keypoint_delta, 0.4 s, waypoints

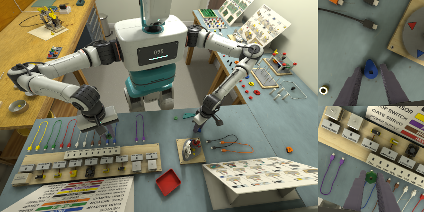R -205 584 262, 0 100 0, -92 0 -38, 23. L 253 770 398, 0 100 0, -77 0 -63, 40. Base. Camera 782, 2 81 59, 100 -2 0

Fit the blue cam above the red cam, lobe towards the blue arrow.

R500500500479500492520500509 L500500500532499526470500475 B500500500
